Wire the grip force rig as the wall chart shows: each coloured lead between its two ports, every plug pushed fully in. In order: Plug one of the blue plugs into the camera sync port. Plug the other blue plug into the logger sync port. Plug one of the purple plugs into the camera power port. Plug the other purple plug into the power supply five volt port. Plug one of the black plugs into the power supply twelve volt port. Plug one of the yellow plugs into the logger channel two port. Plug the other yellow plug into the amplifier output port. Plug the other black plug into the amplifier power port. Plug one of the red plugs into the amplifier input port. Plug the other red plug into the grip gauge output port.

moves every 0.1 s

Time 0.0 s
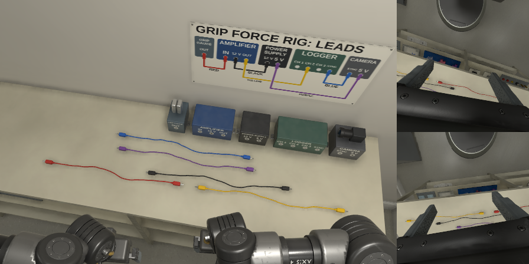C561 R514732290500600500400500508110e576665280 L447722286500600500400500508110e382647284

hold
R500498500 L500498500
R500494500e500494500 L500494500e500494500
R500488500e500488500 L500488500e500488500
R500482500e500481501 L500482500e500481501
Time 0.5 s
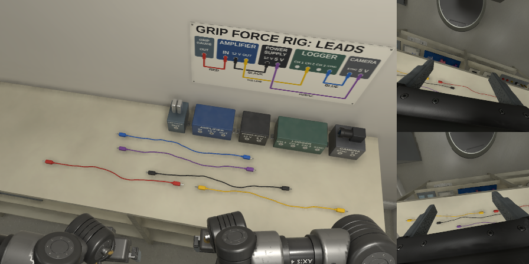C561 R514730290500600500400500508110e576662280 L447720286500600500400500508110e382645283

R500476499e500477500 L500476499e500477500
R500470500e499473498 L500471499e500473497
R500471500e499473498 L500471500e500474497
R500474500e500475499 L500474500e500475499
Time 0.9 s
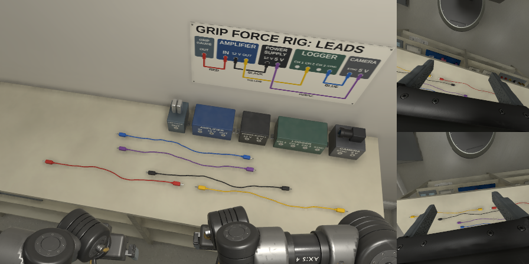C561 R514719291500600500400500508110e576653279 L447710286500600500400500508110e382635283

R500477499e500476500 L500476500e500476501
R500475500e500475500 L500475500e500475500
R500474500e500475500 L500474500e500475499
R500476500e500476500 L500476500e500476500
